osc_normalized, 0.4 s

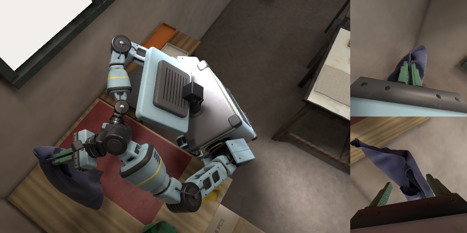R 547 0 311, 61 77 -17, -70 63 34, 90. L 643 106 642, 94 -18 -30, -18 -98 0, 6. Base. Camera 390 433 1364, -17 -40 -90, -92 39 0

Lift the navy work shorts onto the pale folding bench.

[0.249, 0.319, -0.055, 0.030, -0.031, 0.021, -0.40, 0.000, 0.000, 0.000, 0.000, 0.000, 0.000, 0.93, 0.000, 0.000, 0.000]
